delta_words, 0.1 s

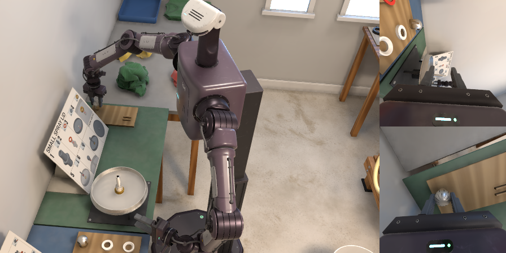R -424 1418 1625, 0 100 0, 95 0 -31, 38. L -127 1315 842, -89 0 46, 0 -100 0, 41. Base. Camera 1476, 4 69 72, 100 -5 0

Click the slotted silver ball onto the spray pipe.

R right 1 up 19 near 1 tipaway 0 close 10 L right 0 tipaway 0
